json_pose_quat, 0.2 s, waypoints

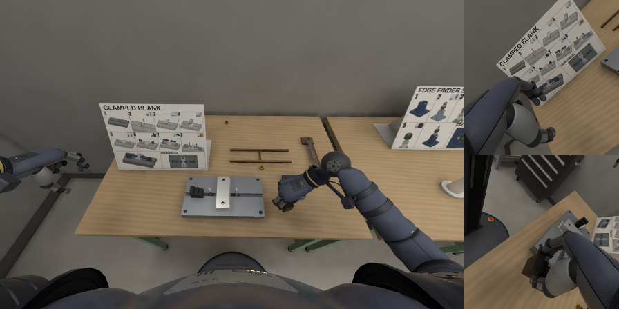R 336 -198 92, -1 0 -100, -25 97 0, 26, tips 16 26 124, 24 67 125, 7 67 125, -10 42 56, -22 41 51. L 351 430 272, 0 0 -100, -98 18 0, 49, tips 15 -15 124, 24 -78 125, 6 -79 125, -10 -40 66, -21 -39 60. Base. Camera 124 -1 681, 59 -1 -80, -1 -100 0
{"right": {"position": [0.336, -0.198, 0.092], "rotation": [0.003, 0.125, -0.992, 0.001], "gripper": 0.026, "thumb": [0.016, 0.026, 0.124], "index": [0.024, 0.067, 0.125], "middle": [0.007, 0.067, 0.125], "ring": [-0.010, 0.042, 0.056], "little": [-0.022, 0.041, 0.051]}, "left": {"position": [0.351, 0.430, 0.272], "rotation": [0.000, 0.642, -0.767, 0.001], "gripper": 0.049, "thumb": [0.015, -0.015, 0.124], "index": [0.024, -0.078, 0.125], "middle": [0.006, -0.079, 0.125], "ring": [-0.010, -0.040, 0.066], "little": [-0.021, -0.039, 0.060]}, "base": [0.000, 0.000, 0.000]}

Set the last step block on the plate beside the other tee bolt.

{"right": {"position": [0.348, -0.175, 0.093], "rotation": [0.003, 0.253, -0.967, -0.003], "gripper": 0.011, "thumb": [0.018, 0.054, 0.114], "index": [0.022, 0.053, 0.121], "middle": [0.006, 0.052, 0.119]}, "left": {"position": [0.350, 0.430, 0.272], "rotation": [0.001, 0.641, -0.768, 0.002], "index": [0.023, -0.078, 0.125], "middle": [0.006, -0.078, 0.125], "ring": [-0.010, -0.041, 0.066]}}
